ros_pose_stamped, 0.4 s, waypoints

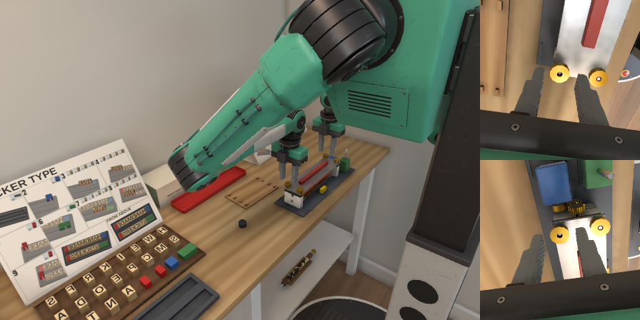R 341 -285 112, 0 0 -100, -100 -1 0, 35. L 340 -34 112, 0 0 -100, -100 0 0, 35. Base. Camera -172 723 694, 61 -63 -49, -74 -67 -5
right_pose: {position: {x: 0.3408, y: -0.2855, z: 0.1123}, orientation: {x: -0.711, y: 0.703, z: -0.002, w: 0.000}}
right_gripper: {position: 0.0349}
left_pose: {position: {x: 0.3402, y: -0.0336, z: 0.1120}, orientation: {x: -0.708, y: 0.706, z: -0.002, w: 0.000}}
left_gripper: {position: 0.0347}
base: {forward: 0.0000, left: 0.0000, turn_left: 0.000}

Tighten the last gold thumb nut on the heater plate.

right_pose: {position: {x: 0.3421, y: -0.2849, z: 0.0903}, orientation: {x: -0.831, y: 0.556, z: -0.001, w: 0.000}}
left_pose: {position: {x: 0.3406, y: -0.0338, z: 0.0894}, orientation: {x: -0.829, y: 0.559, z: 0.000, w: -0.003}}
base: {forward: 0.0000, left: -0.0001, turn_left: 0.000}
